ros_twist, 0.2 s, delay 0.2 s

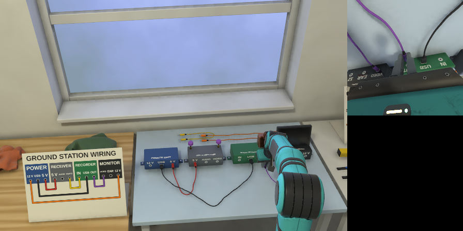R 701 193 47, 30 17 -94, -49 87 0, 9. Camera -576 39 1253, 72 36 -59, 42 -91 -3

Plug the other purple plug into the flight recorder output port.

twist: {linear: {x: 0.003, y: 0.002, z: -0.001}, angular: {x: 0.00, y: 0.00, z: 0.00}}
gripper: {position: 0.000}
